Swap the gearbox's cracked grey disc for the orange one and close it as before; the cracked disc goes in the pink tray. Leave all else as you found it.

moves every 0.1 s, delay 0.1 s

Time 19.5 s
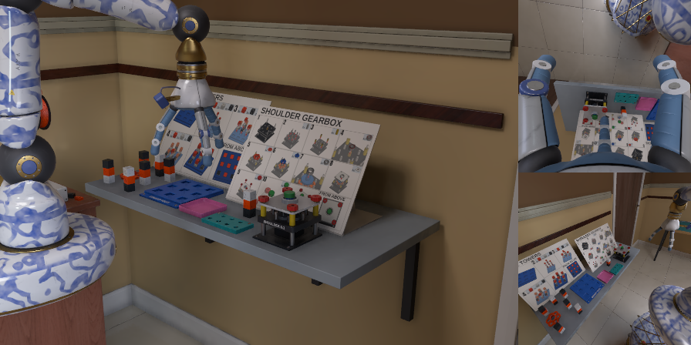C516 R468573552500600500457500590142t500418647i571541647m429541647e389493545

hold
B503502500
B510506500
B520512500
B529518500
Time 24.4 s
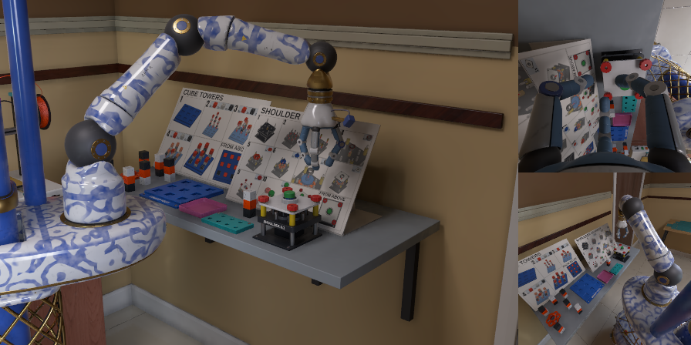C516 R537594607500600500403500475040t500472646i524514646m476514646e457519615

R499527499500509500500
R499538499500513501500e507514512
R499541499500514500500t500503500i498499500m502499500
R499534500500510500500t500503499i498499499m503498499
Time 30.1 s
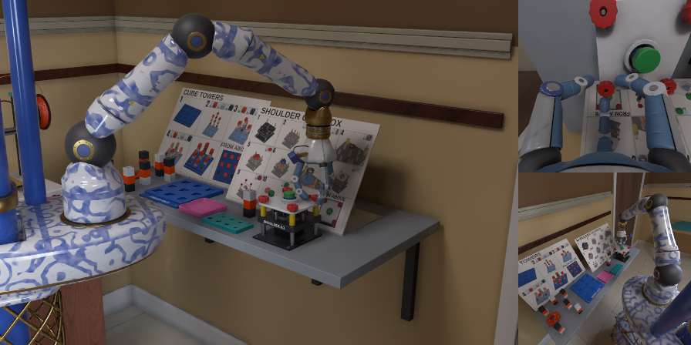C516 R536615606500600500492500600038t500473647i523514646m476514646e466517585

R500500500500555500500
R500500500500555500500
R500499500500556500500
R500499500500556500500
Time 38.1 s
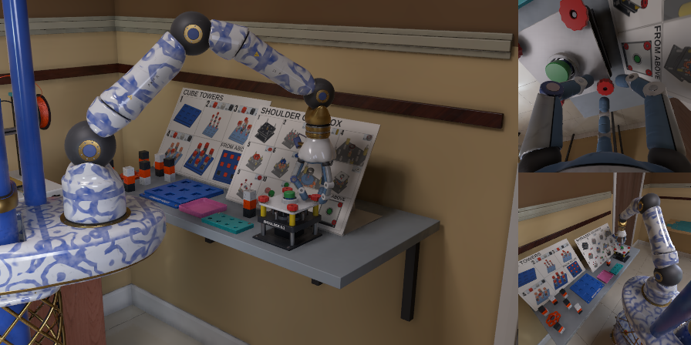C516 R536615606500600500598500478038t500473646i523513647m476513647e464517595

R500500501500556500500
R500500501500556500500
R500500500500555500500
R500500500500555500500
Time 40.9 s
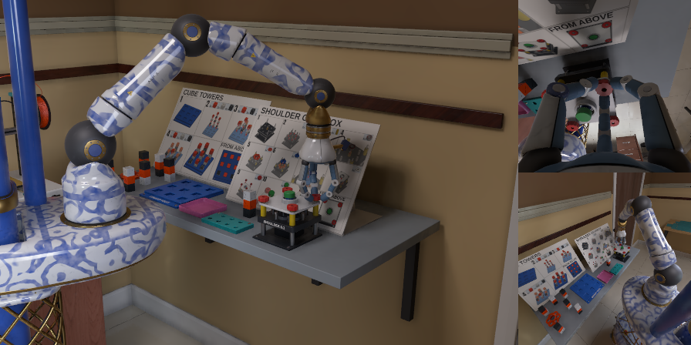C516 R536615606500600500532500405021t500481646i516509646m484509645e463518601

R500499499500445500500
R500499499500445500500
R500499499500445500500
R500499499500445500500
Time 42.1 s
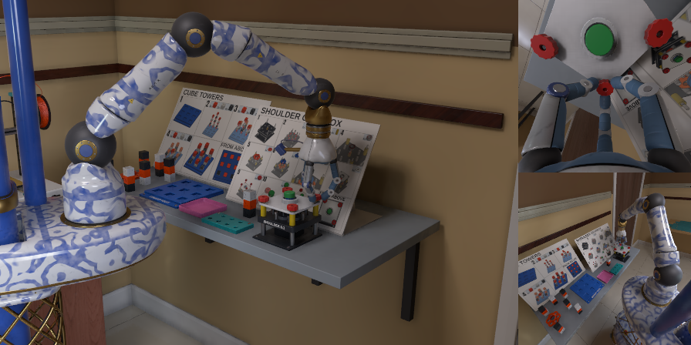C516 R536615606500600500535500594021t500482645i517509646m484509645e466517585

R500499498499446500500
R500499498499446500500
R500500498500445501500
R500500498500445501500t501509496i486489492m514490492
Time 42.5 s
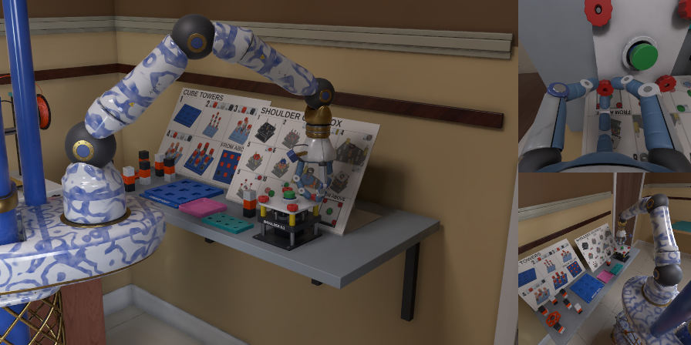C516 R536615606500600500456500590021t500482645i516510646m484510646e467518579

R500499498500445500500
R500499498500445500500
R500500498499445500500
R500500498499445500500
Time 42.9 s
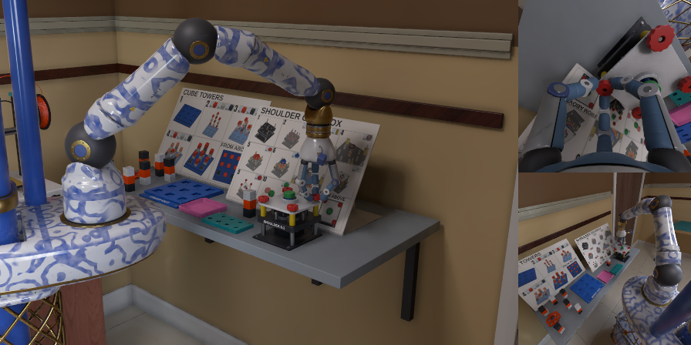C516 R536615606500600500404500529021t500482646i516509646m483509646e469520574

R500500498500449500500t501507497i491492495m512494494
R500500498500463500500t500503499i497498498m504498498
R500500498500483500500t500500499i501500500m500501500
R500500498500514500500t500499500i502501500m499501500
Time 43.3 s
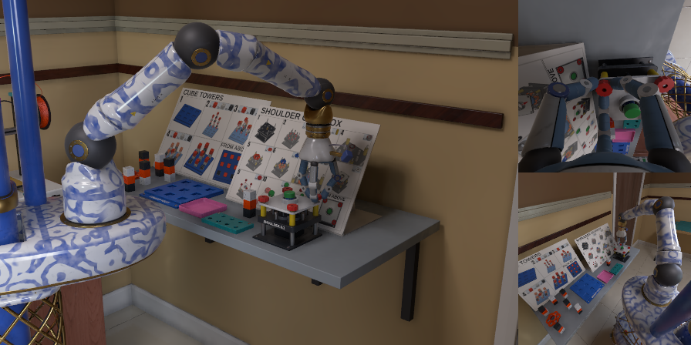C516 R536615606500600500406500466022t500481646i515510646m482509646e470522570

R500500499500540500500t500499500m500501500
R500500500500552500500t500498500i503502500m500501499
R500500500500553500500t500495500i505503500m497501499
R500500500500553500500t500495500i505503500m496502499
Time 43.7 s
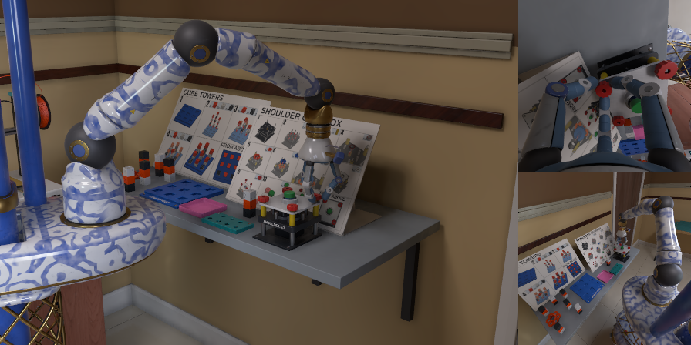C516 R536615606500600500402500522027t500479646i518511646m480512646e468520574

R500500500500553500500t500495501i505502501m496502500
R500500500500553500500
R500500500500553500500m499501501
R500499501500553500500m500500501
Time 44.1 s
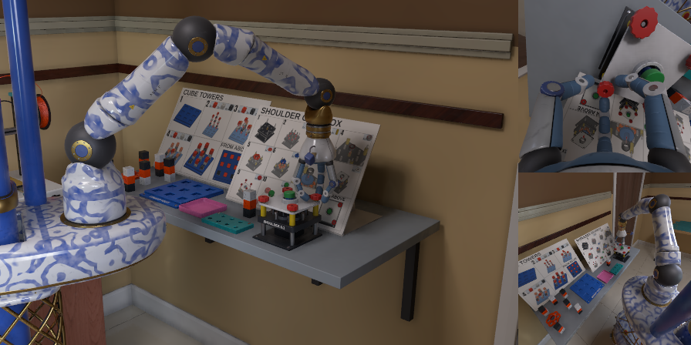C516 R536615606500600500447500585037t500474647i523513646m476513646e467518580

R499499501500553500500
R499500500500552500500
R500500500500553500500
R500500500500553500500
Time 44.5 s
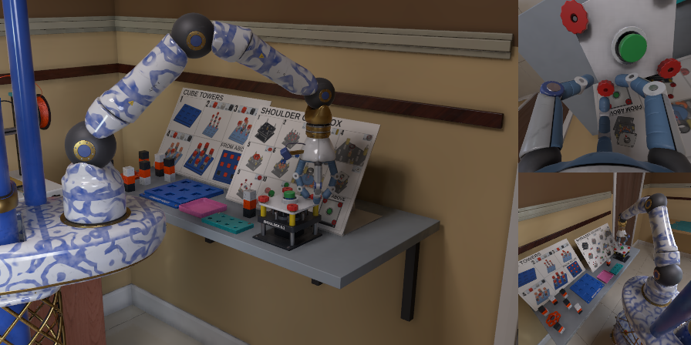C516 R536615606500600500522500597037t500473647i523513647m476513647e466517586

R500499500500553500500
R500499500500553500500
R500500500500552499500
R500500501500552499500
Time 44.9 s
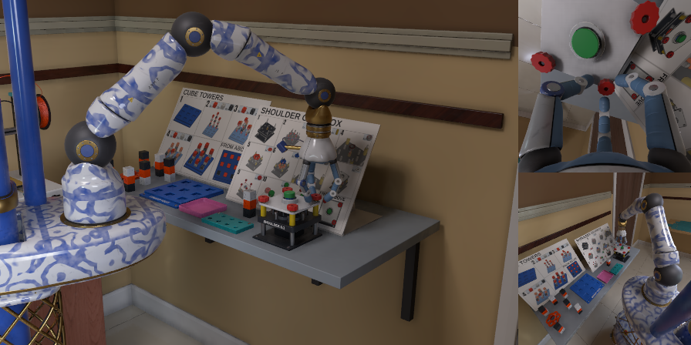C516 R536615606500600500585501553037t500473647i523513647m476513647e465517591

R500499500500553500500
R500500500501553500500
R500500500500553500500
R500499500500553500500
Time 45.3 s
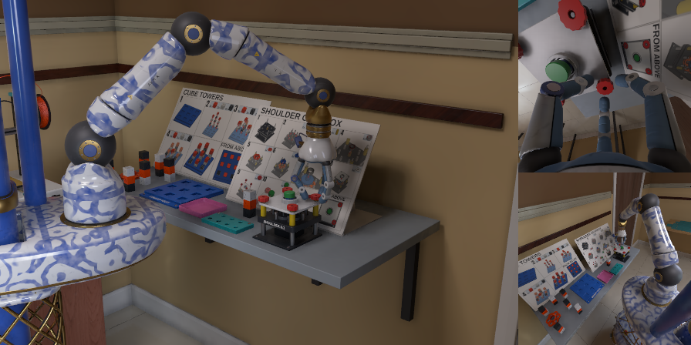C516 R536615606500600500597500477037t500473647i523513647m476513647e464517596

R500500500500552500500
R499500500500553500500
R499500500500553500500
R500500500500553500500
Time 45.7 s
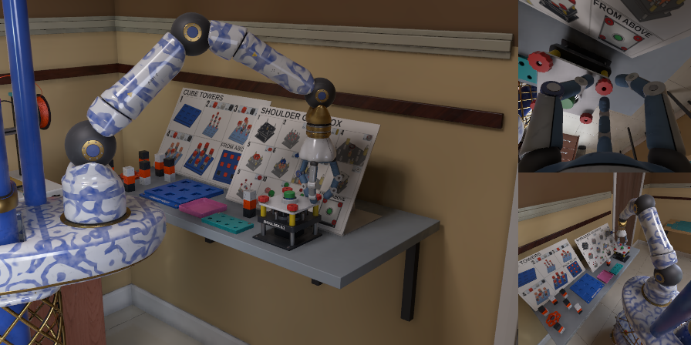C516 R536615606500600500552500415037t500473647i523513647m476513647e463518601

R500500500500552500500
R500500501500552500500
R500500500500553500500
R500500500500553500500
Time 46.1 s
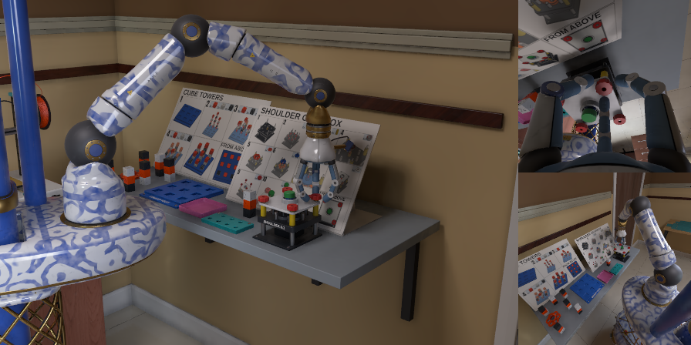C516 R536615606500600501477500403037t500473647i523513647m476513647e462519607

R500500500499553500500t500503500i498499500m503499500
R500499500499552500500t500504499i496498499m505497499
R500500501500552500500t500502500i498499500m502499500
R500500500500553500500t500505500i496498500m505497500
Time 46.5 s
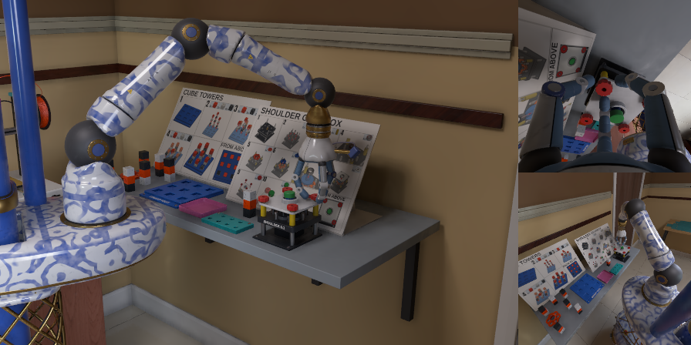C516 R536615606500600500415500448032t500476646i521512646m479512647e461521613

R500500500500549500500i497498500
R500500500500531500500t500505500i496498500m504498500
R500500500500511500500t500504500i496498500m504498500
Rt500502499i498499499m504498498
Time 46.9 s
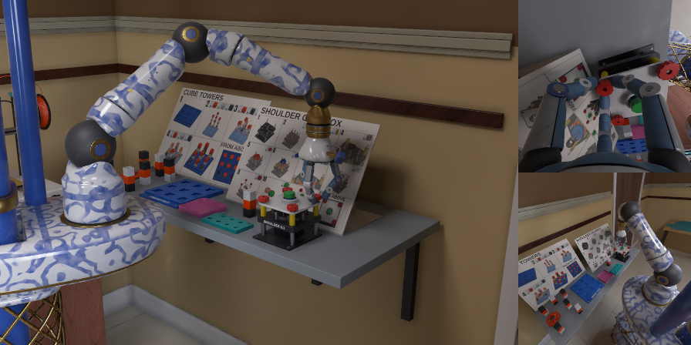C516 R536615606500600500400500503024t500480647i518510646m482511647e461523616

Rt500506497i494497497m508495496
R499500500500496500500t500509495i490494494m512492493
R499500500500478500500t500509496
R500499499500459500500
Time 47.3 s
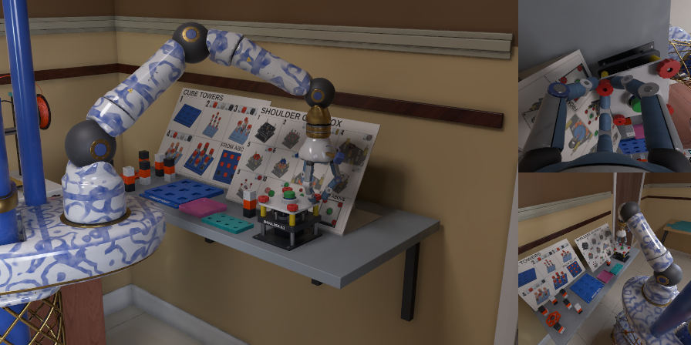C516 R536615606500600500400500497021t500481646i516509645m484509646e461523615

R500499499500449500500t500509496i490494495
R500499499500447500500t500510496i489493495m513493494
R500498500500447500500t500512495i488492494m515492492
R500498500500447500500t500512494i488492493m516492491
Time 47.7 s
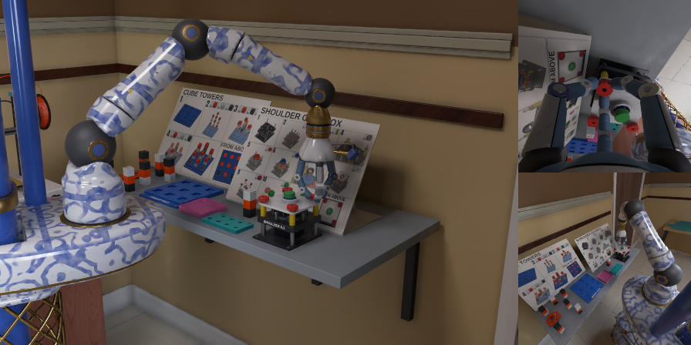C516 R536615606499600500429500430021t500481646i515509645m483509646e462520609

R500499499500447499500m516492492
R500499499500447499500
R500498499500447500500
R500498499500448500500
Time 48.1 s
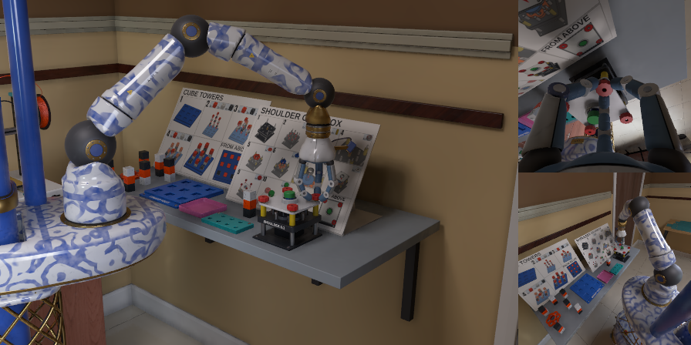C516 R536615606500600500500500400020t500481646i515509645m484509646e462518604

R500498499500448500500
R499498499500447500500
R500499499500447500500
R500498499500447500500
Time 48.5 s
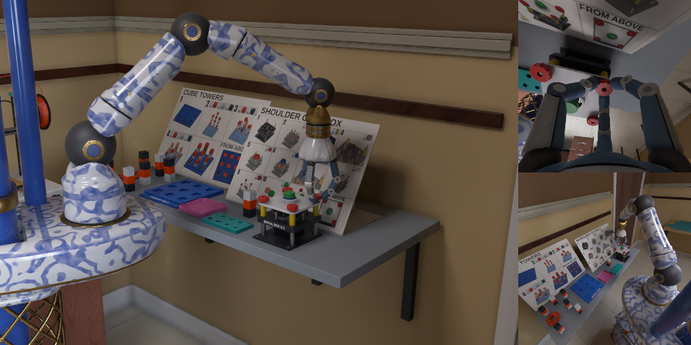C516 R536615606500600500571500429020t500481646i516509645m484509646e463517598

R500498499500447500500
R500499499500447500500
R500498499500448500500
R500498499500448500500
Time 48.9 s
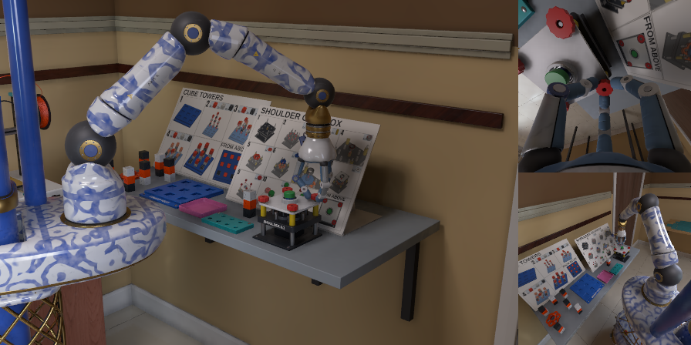C516 R536615606500600500600500501020t500481646i516509645m484509646e464516593

R500498498500447500500
R500498498499447500500
R500498499499448500500t500512495i486491493m514492492
R500498499500447500500
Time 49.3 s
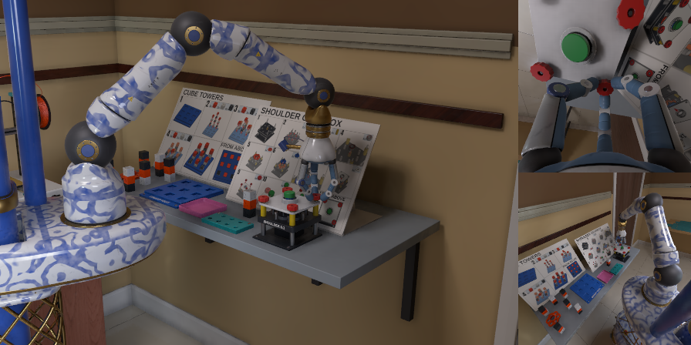C516 R536615606500600500570500571020t500482646i517509646m485509646e465516588

R500498499500447501500
R500499499500448501500e504502484
R500499499500447500500
R499499498500447500500
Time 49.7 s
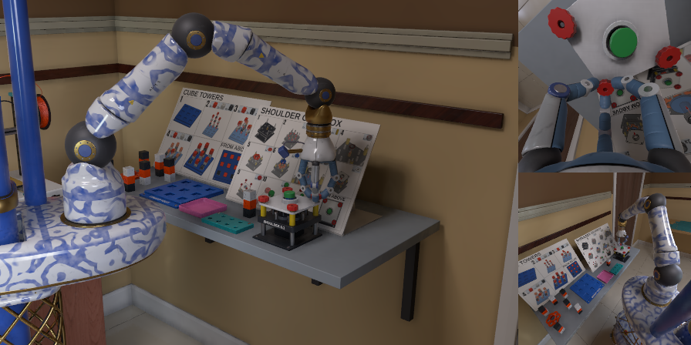C516 R536615606500600500500500600020t500483646i517510646m485510646e467517582

R499499498500447500500
R500499499500447500500t500510495i487489492m515490491
R500499499500447500500
R500499498499447500500
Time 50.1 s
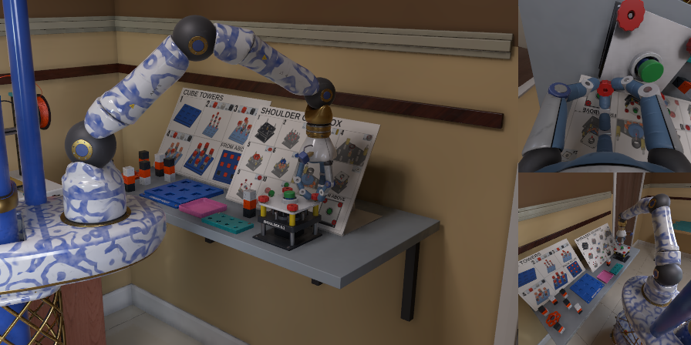C516 R536615606500600500428500570020t500483646i516510646m484510646e468519576

R500499498499448500500
R499499498500447500500m517492491
R499499498500447500500
R500500498500451500500
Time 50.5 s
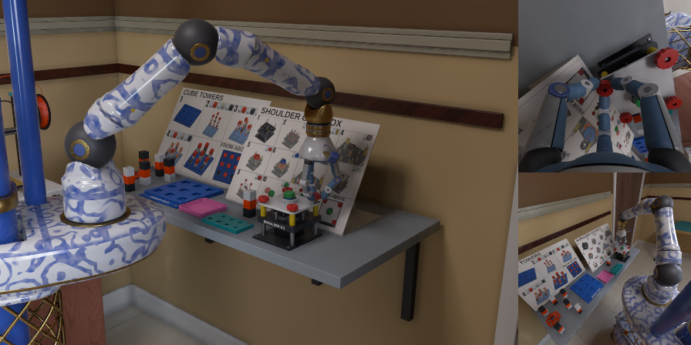C516 R536614606500600500400500499020t500482646i515510645m483509646e469520571

R500498498500469501500
R500495498500489501500
R500492499
R499491499
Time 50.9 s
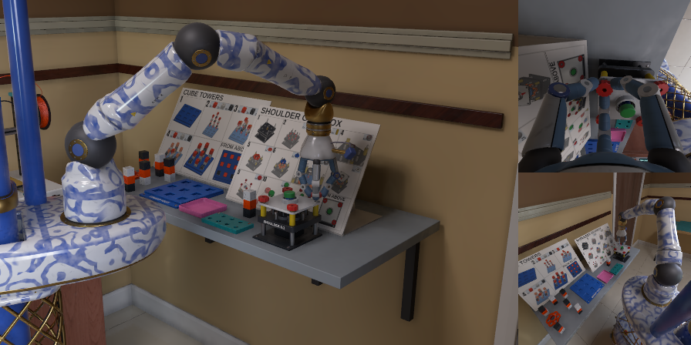C516 R537612606500600500408500462020t500482646i516509645m484509646e469521569

R499494500t500508497i492493496m510495496
R499496500
hold
Rm510495495
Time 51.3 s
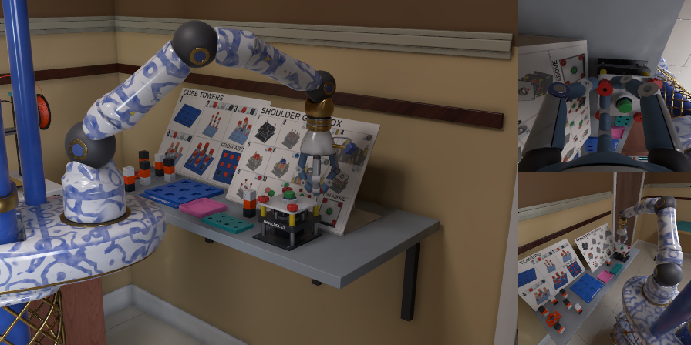C516 R536610606500600500407500462021t500481646i517508646m485510646e468520569

hold
hold
R504494499500513500500
R508490498500527500500
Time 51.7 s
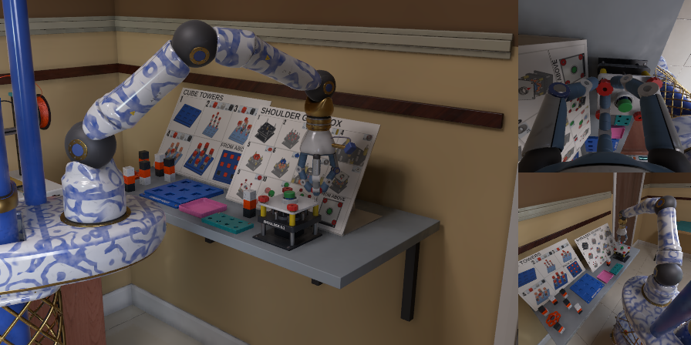C516 R536610606499600500407500464021t500481646i517508646m485510646e469520570

R515490495500540500500t500509496i489494495m509493495
R520493492500548500500t500511495i488493493m511492494
R524497491500552500500t500512494i486493492m512491493
R524502491499553499500i486492492m514492492
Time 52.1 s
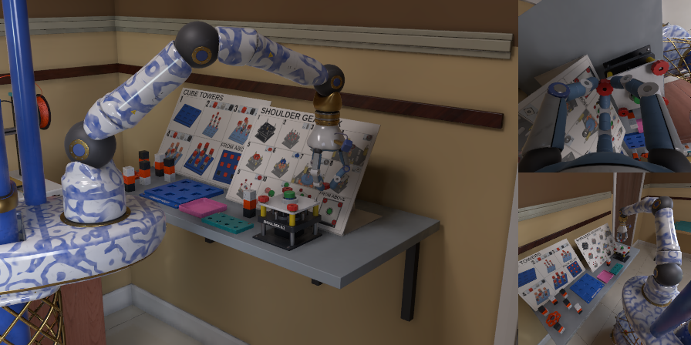C516 R544606603499600501403499526021t500481646i517508646m485509646e472523574

R523507492499553499500
R522511492500553499500
R520514492500553499500
R518517493500553500500
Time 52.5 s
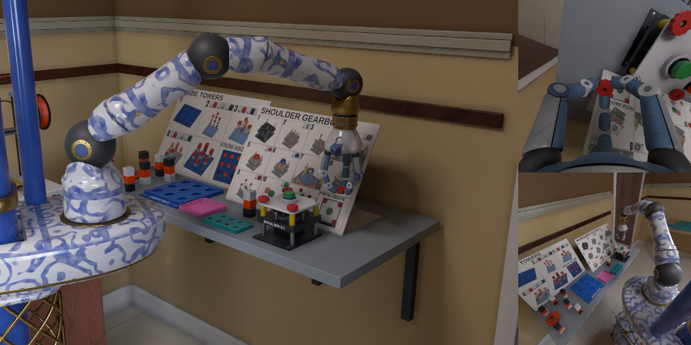C516 R554610600500600500450500587020t500482646i516509645m484509646e477531579

R516520495500553500500
R514523495500553499500
R511523496499553499500
R509524497500553499500
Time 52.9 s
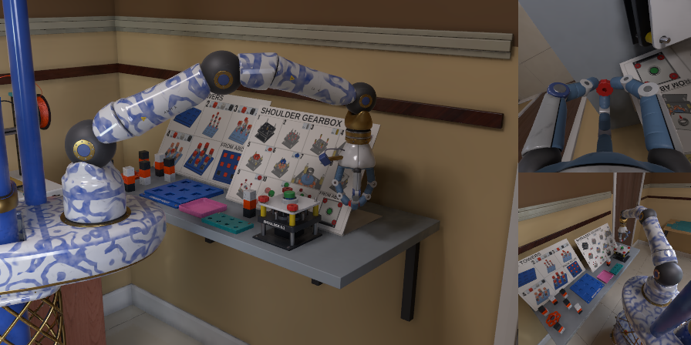C516 R560619598500600500527500596020t500482646i516509645m485509646e483540583

R506525498500553499500
R504526498500553499500
R503525499500551499500
R502523500500545499500
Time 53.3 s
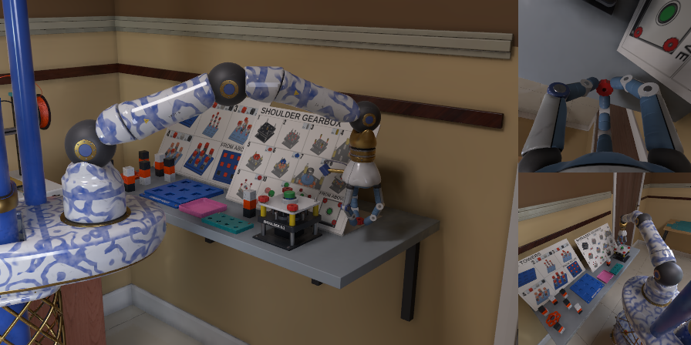C516 R562630597500600500587500549020t500482646i516509645m484509646e485546587

R501518499500530500500
R500514500500515500500
R500509500500506500500
R500505500t500508497i492495496m509494496
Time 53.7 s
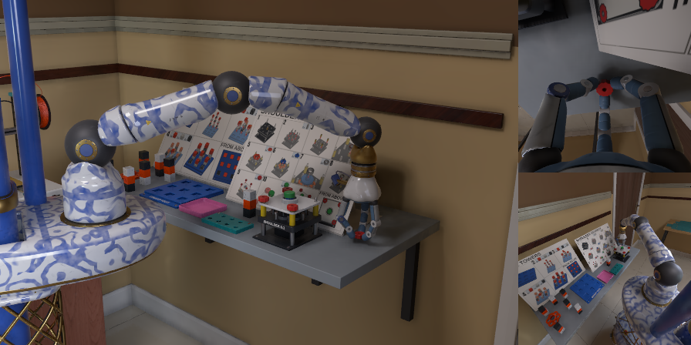C516 R563637597500600500599501512020t500482646i516509645m485509646e486549588

R500503500t500503499i497498499m503498499
Rt500499500i501500500m499500500
Rt500499500i501500500m499501500
Rt500498500i501501500m499501500
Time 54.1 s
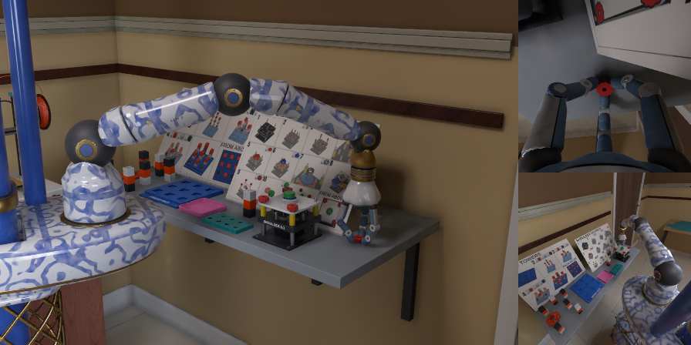C516 R563639597500600500599500512023t500480646i518509646m483510647e486549588

Rt500498500i502501500m498501500
Rt500494500i505503500m495503500
Rt500494500i506504500m494503500
Rt500495500i504503501m495503500
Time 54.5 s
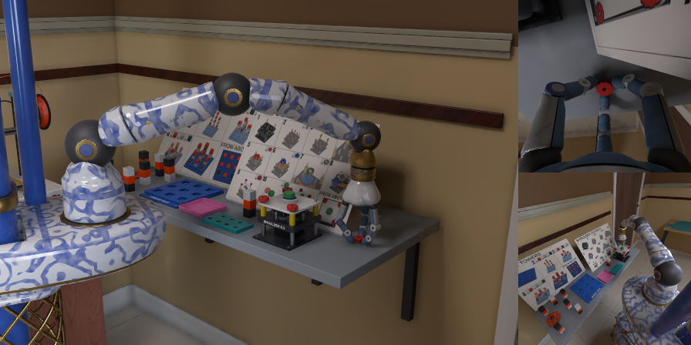C516 R563639597500600500599500512031t500476646i521511646m480512647e486549588

hold
R500497499
R500489499500502500500
R499480500500510500500
